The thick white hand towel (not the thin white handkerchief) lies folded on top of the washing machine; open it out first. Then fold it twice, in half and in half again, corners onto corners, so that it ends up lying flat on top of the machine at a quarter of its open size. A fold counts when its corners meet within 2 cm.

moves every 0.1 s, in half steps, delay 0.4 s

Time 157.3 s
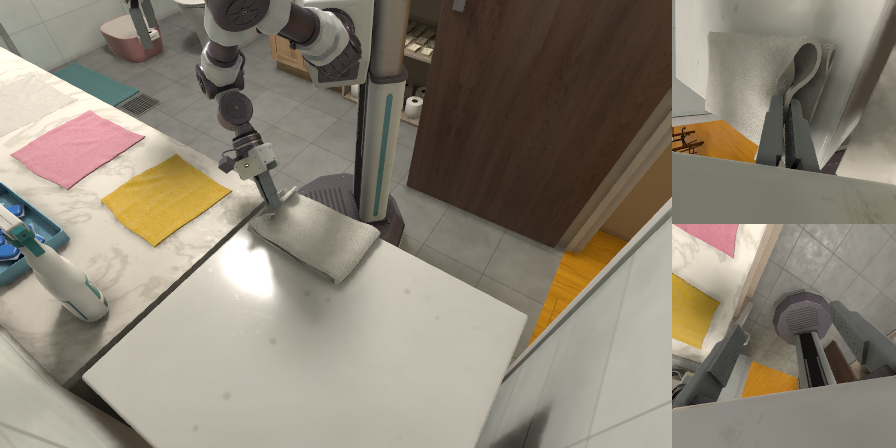C551 R382619498500600500481500598104e438546548 L468668393538570439439568541006e459562423

L499494504503498501521
L498488507
L495480510506498504518
L488466519514496510500
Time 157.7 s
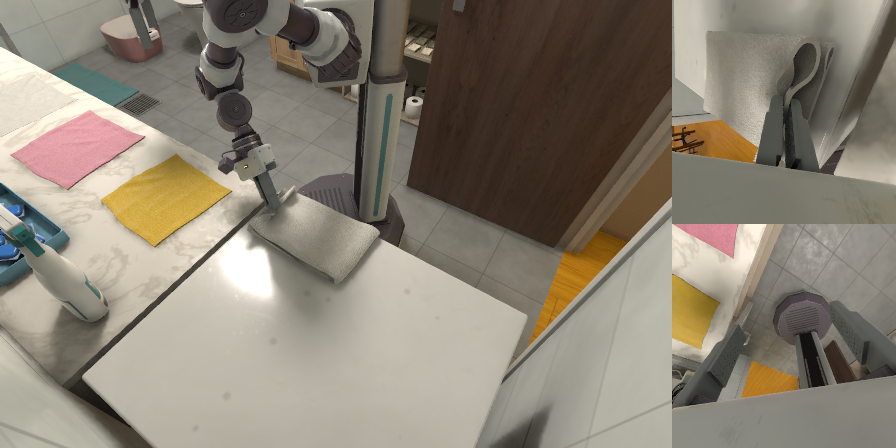C551 R383619498500600500481500598104e437546548 L468668393538570440439568541006e458563423

L482450521521494516505
L492444513525494527500
L501444502528496537500
L508446497532498542500e694498479
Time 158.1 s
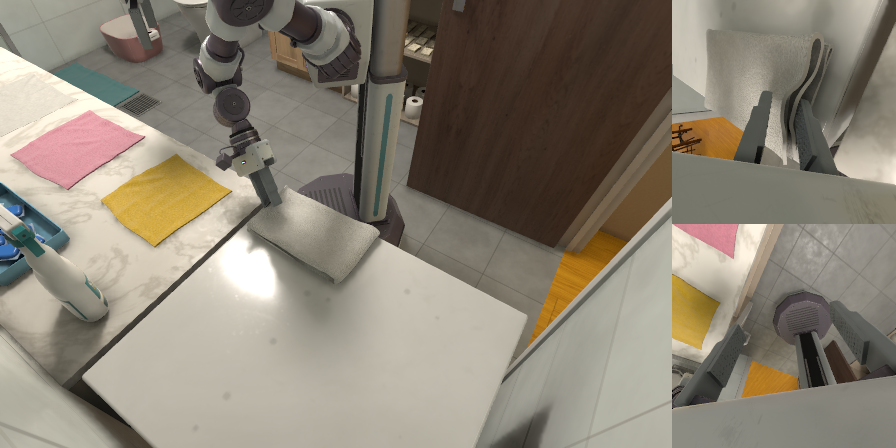C551 R382619498500600500481500598104e437546548 L466665394537573443437565543030e461560423

L509444495533500543500e688510498
L509444495530500542500e667528503
L504462499518500527500
hold
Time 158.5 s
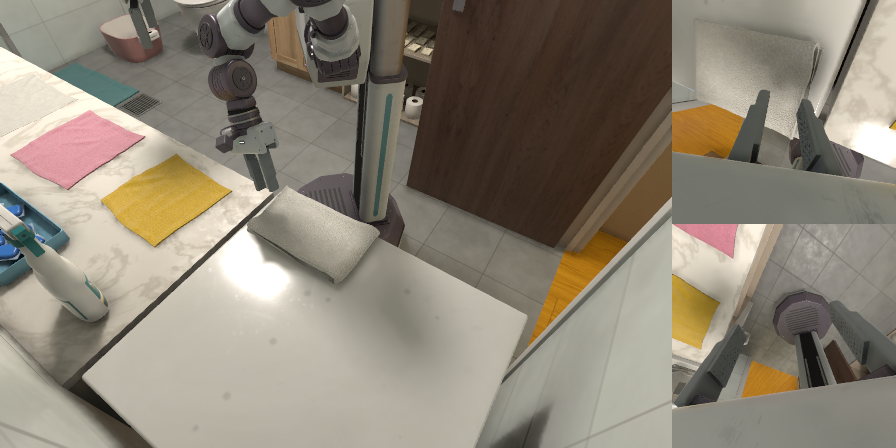C551 R382619498500600500481500598104e437546548 L465653396521589460424540551033e491552420

L498498501500500500500
hold
hold
hold
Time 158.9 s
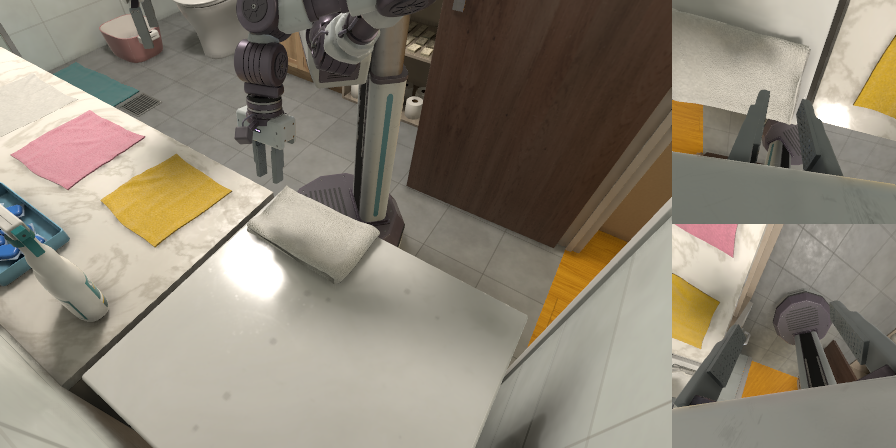C551 R383618498500600500481500598104e437546548 L466644395497597477417510556033e525556420

hold
L503496503
L503496503
hold
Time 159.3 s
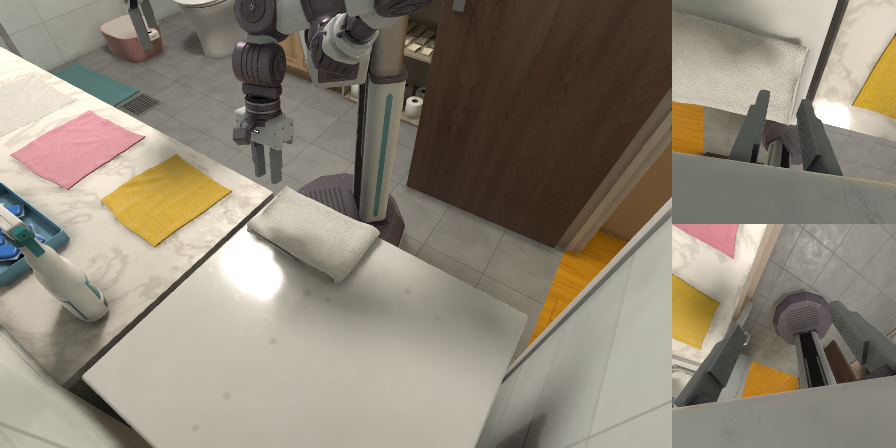C551 R382619498500600500481500598104e437546548 L466645395497597477418511556033e525556420

L503498501
hold
hold
L501530515500500494507
